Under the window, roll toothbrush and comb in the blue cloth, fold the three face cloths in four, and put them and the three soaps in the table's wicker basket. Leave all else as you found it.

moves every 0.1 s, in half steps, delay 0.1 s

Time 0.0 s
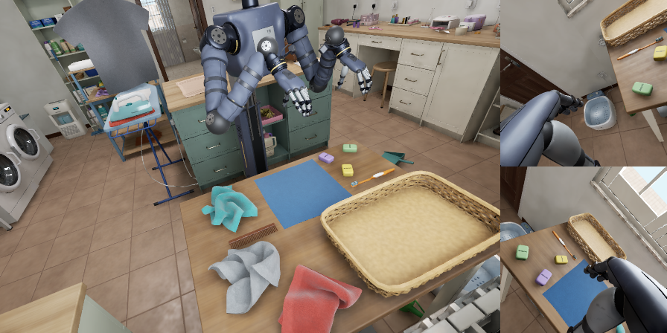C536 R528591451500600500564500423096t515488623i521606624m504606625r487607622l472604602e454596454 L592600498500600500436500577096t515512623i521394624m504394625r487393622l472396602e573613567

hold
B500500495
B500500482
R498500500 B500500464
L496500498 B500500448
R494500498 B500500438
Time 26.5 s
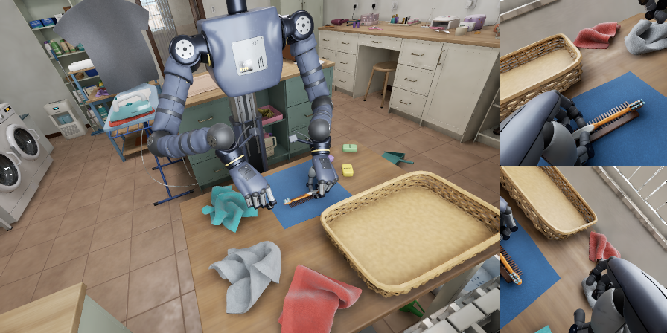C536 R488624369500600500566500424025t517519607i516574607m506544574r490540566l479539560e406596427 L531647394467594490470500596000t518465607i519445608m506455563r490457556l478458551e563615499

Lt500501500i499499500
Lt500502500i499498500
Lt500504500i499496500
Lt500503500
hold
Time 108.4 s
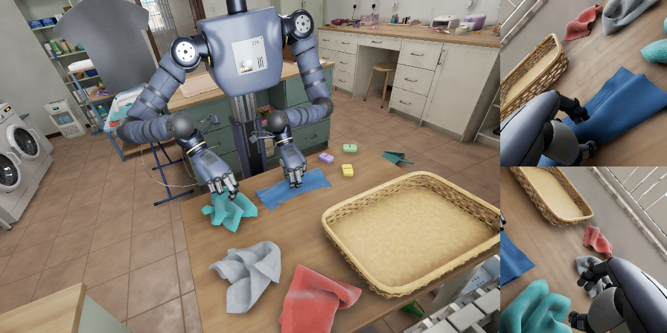C536 R464614376500600500572500430040t515519624i524574626m507575625r490541566l478540559e381583434 L515643411500600500465500594028t515475624i523432625m506431625r490459561l479460556e561614492

Li500503500
hold
L500498500
L500492500t501493499m500503500
L500486500
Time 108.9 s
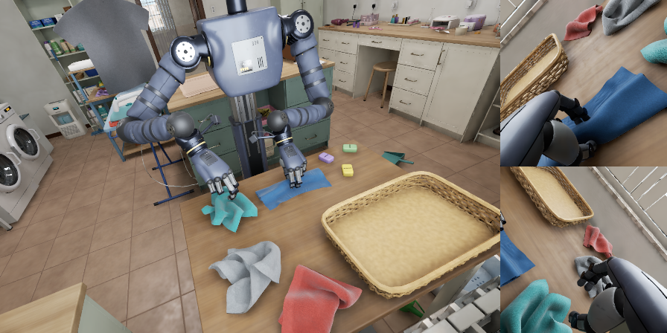C536 R464614376500600500572500430040t515519624i524574626m507575625r490541566l478540559e381583434 L515643411500600500465500594027t515474624i524433625m506432625r490459562l479460556e561614491

L500484500t501493499i500504499m500503499
L500484500t500494499i500504499m500504499r499500499
L500484500t500494499i500504499m500504499l500500499
L502482498t500495498i500503499m500504499e507494490
L504478494t501494498i499504499m500504499r500499499
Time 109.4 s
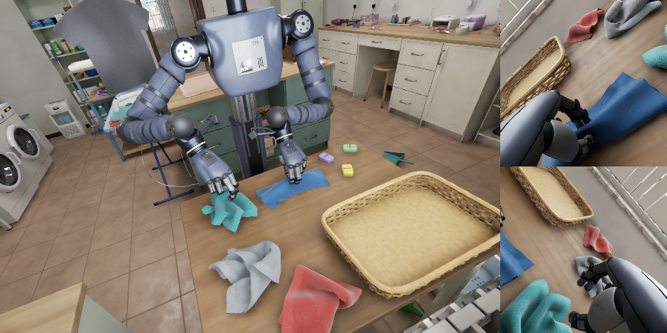C536 R464614376500600500572500430040t515519624i524574626m507575625r490541566l478540559e381583434 L515639411500600500465500594011t516464622i523439624m506437624r490459561l478460555e561613490

L505474492t501495499i499504500r500499498l500500499
L505474490t500495499m500503500
L505474490t500495499i500503500m500503500l501500498
L505474492t499510503i501496501m500496502r500501501l501500501
L502482494t499506504i501500502m500501502r500502507l501501506
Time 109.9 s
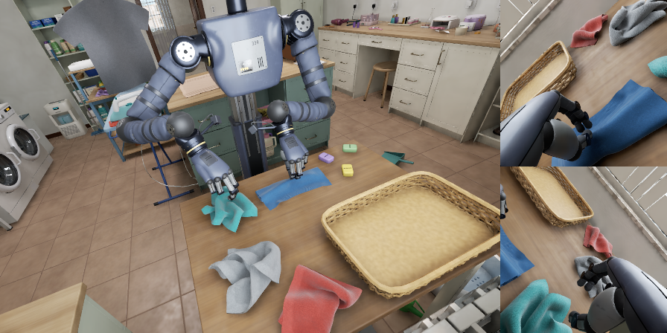C536 R464614376500600500572500430040t515519624i524574626m507575625r490541566l478540559e381583435 L516632409500600500465500594000t516457620i523443624m506442623r490458559l478460554e561611486

L502492498r500501507
Lt500498501i500504500
Lt500495500i500506499m500505500l500500501
Lt500495500i500506500m500505500
Lt500496500m500505500
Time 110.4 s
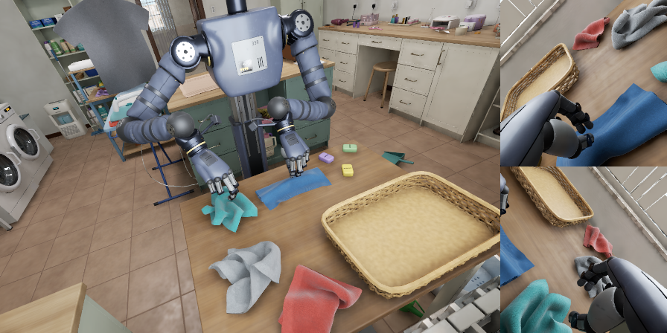C536 R464614376500600500572500430040t515519624i524574626m507575625r490541566l478540559e381583435 L516630409500600500465500594001t515461624i524446625m506444625r490460566l479461560e561611485

L500500500i500501500m500501500
R500498500 Lt501489497i499505498m499505498r500500498l500500498
Re498506494 L500498500t502481492i498509496m499508496r500500497l501500497e503508492
Re499512492 Lt502477490i497511495m499510495r500500497e501516488
Re501518490 Lr500500497l501499497e499522488
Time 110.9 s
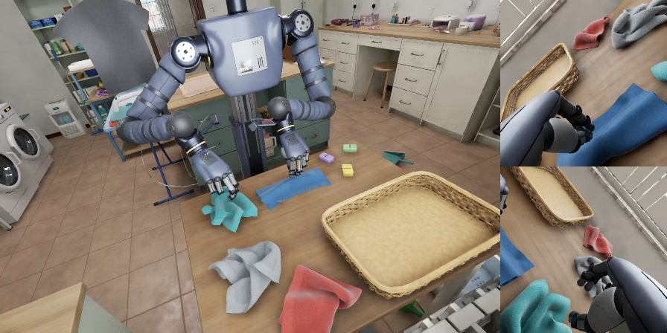C536 R464614376500600500572500431040t515519624i524574626m507575625r490541566l478540559e380584434 L516630409501600500465500594000t515455623i524449625m506449624r490460564l479461558e561613484

Re501522488 Lt502481491r500500497e497526486
Re503526488 Lr500500497l500500498e497528482
Re503528486 Lr500500497l500500498e495530480
Re503528484 Ll500500498e493532480
Re505528484 Lr500499497l500499498e493532478
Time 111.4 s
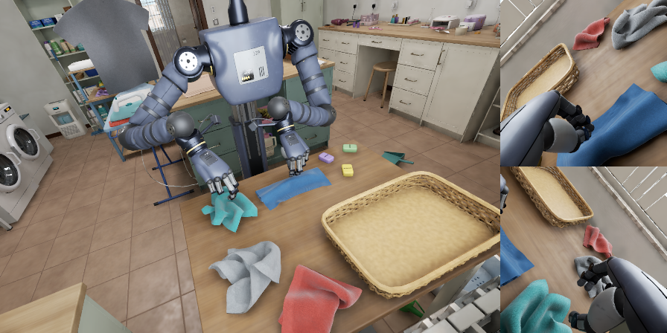C536 R464614376500600500572500430040t515519624i524574626m507575625r490541566l478540559e381591431 L516630409500600500465500594000t515453623i523448625m505449624r490460560l479460554e560621480

Re505528484 Ll500499498e495530478
Re505528484 Lr500499498l500499498e493528478
Re505526486 Lr500499498e493526480
Re505522486 Ll500499499e495522482
Re505518488 L500500500r500499499e497518486
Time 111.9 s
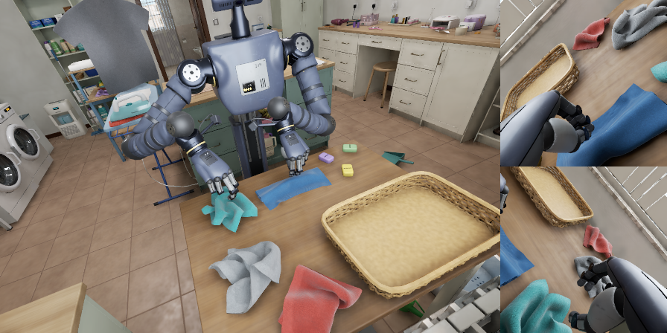C536 R464614376500600500572500430040t515519624i524574626m507575625r490541566l478540559e382598427 L516630409500600500465500594000t515453623i523448625m505449624r490458556l478459551e559628474

R500502500e505514492 L500502500r499498499e497514490
Re502510494 Le498510494
hold
hold
hold
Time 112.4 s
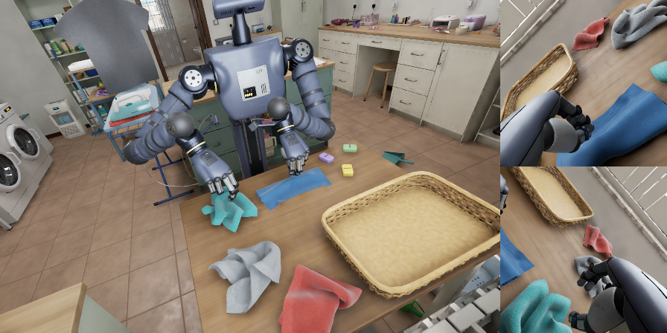C536 R464614376500600500572500430040t515519624i524574626m507575625r490541566l478540559e383600426 L516630409500600500465500594000t515453623i523448625m505449624r489457555l478458551e558630472

hold
R527514524500508500500t500497500i500503500m500503500 L519502509500502500500
R551526547500514500500t500496500i500504500 L539504519500504500500t502487494i498508497m500506497r500501502l501501501
R566530560500516500500t500494500i500506500m500506500 L546506525500506500500t501504499i500496499m501494499r500501504l501501503e554500528
R566530558500518500500t500497500i500503500m500503500 L546506525500506500500t500508501i500496500m501495501r501504507l501503506e564490526
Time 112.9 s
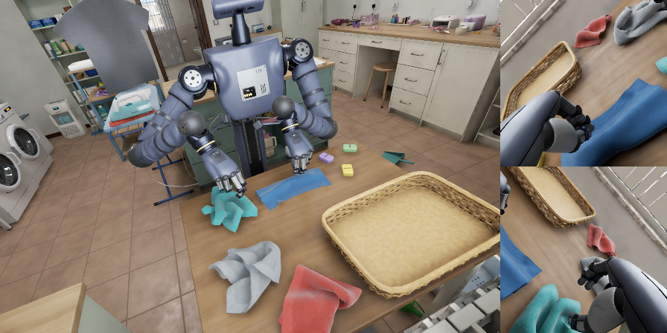C536 R473618384500600500566500425048t515515624i524578626m507578625r490541566l478540559e388605424 L523631412501600500468500595000t515455623i523448625m506448624r490458557l478459552e565630476

R563530556500518500500t500494500i500506500m500506500 L547504523500504500500t500516501i501488500m501487501r500501505l501502507e558492530
R557532556500516500500t500497500i500503500m500503500 L547504521500504500500t500510502i500495501m500495502e548498535
R547536547500516500500t500491500i500508500m500508500 L545504523500504500500t500513501i500489500m500489500r500500502e542500539
R536538536500518502500t500497500i500503500m499503500 L545504523500504500500t500504500i500497500m500497500r500501503e539500541
R530540532500518502500t500490500i500509500m499509500 L545504523500506500500t500511500i500489500m500489500l500500501e539498543
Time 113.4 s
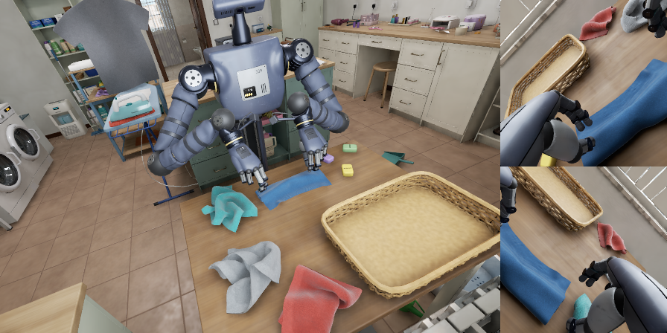C536 R487627397500600500553500415064t515507625i524586626m507586625r490541566l478540559e402616424 L535632418501600500472501596021t515471624i524435625m506435625r490460564l479461559e578629486

R524540530500518500500m500507500 L543506521t500516500i500484500m500484500r500500502e537496541
R515524519 L527502514500502500500t500523500i500477500m500477500
R506508506 Lt500522500i500479500m500479500
hold
hold
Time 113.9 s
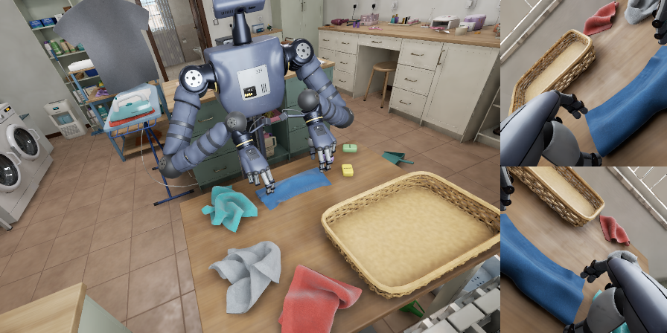C536 R490633401500600500546500411078t515500625i524593626m507593625r490541566l478540559e406620426 L541633421500600500474501596074t515497625i524408626m507408626r490460566l479461560e583629491

hold
hold
R500512502t500502500m500499500 L500514500t500497500m500501500
R502524502t500509501i499496500m500495500r500500499l501500499 L498526502t500489501i500504501m500505500r500500498l500500498
R502530504t500501500i500501500m500499500r500500501l500500501 L496530504t500495500i500504500r500500501l501500500
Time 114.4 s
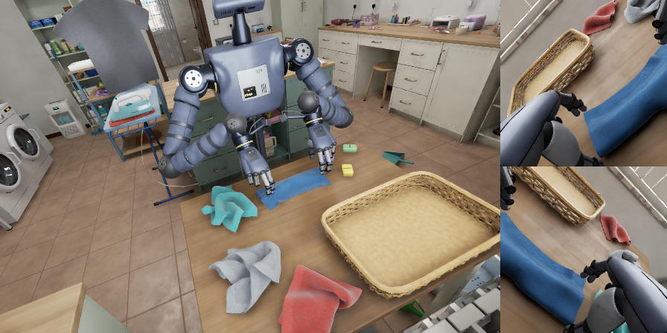C536 R490635401500600500546500411074t515502625i524592626m507592625r490541565l479540559e406621427 L541635421501600500474500596074t515496625i524408626m506408625r490460565l479461559e583629493

R502528504t500510500i500495500m500494499r500500499l500500499 L496528504m500504500r500500501
R502526502t500499499i500499500m500499500r500500501l500500501 L498526502t500501499l500500501
R500522500t500506500i500496500m500495500r500500499l501500500 L498522500t500498500i500499500m500502500
R500520500t500496500i500501500m500502501r500500501 L500520500t500489500i500504500m500506499r500500498l500500498
R500520502m500502500 L500520500t500501500i500502500m500501500r500500499l501500500
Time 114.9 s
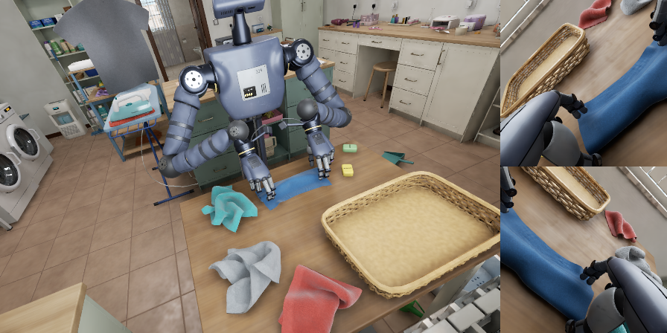C536 R491642402500600500546500411065t515508625i524589626m506587625r490541566l479539559e404623430 L540642421501600500474501596063t515491625i524411626m506414625r490460566l479461559e583631497

R500512502 Lt500503500m500499500r500500501
R500504500 L500504500r500500501l500500501
Lm500498500
Rt500502499i500497499m500496500 Lt500496500i500503500m500504500
Rt500503499m500495500 Li500504500m500505500
Rt500504500i500496500m500495500
